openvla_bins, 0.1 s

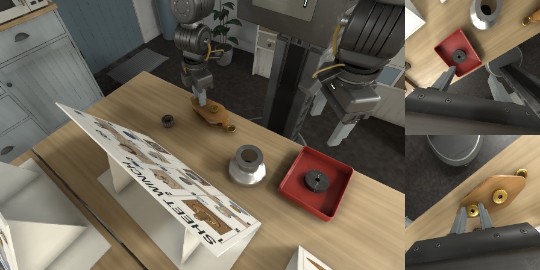R -9 -118 726, 8 62 78, 48 66 -58, 26. L 262 -22 472, 8 62 78, -9 -77 63, 76. Base. Camera 546, -8 -63 -78

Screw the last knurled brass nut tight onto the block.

128 129 130 129 132 133 0 128 128 128 128 128 128 176 128 128 128
